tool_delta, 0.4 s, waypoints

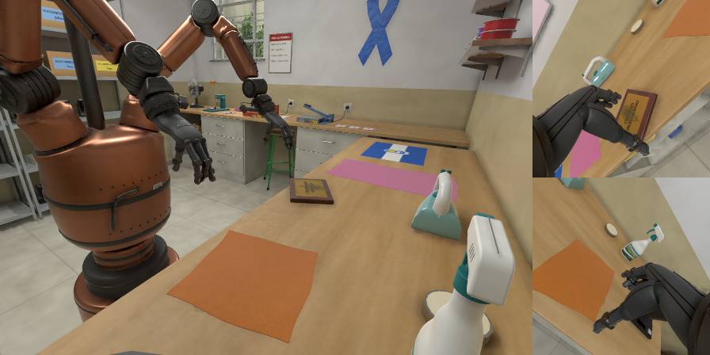R -142 172 473, 0 100 0, 84 0 -55, 78, tips 13 -10 103, 16 89 104, 3 73 104, -11 77 103. L 42 214 890, 0 100 0, -84 0 55, 81, tips 13 10 103, 18 -89 104, 3 -89 105, -11 -90 102. Camera 1246, 1 36 93, 100 -2 0

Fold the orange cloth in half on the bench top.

R500500500500500500482t500500500i498500500m502463463r502456454 L500500500
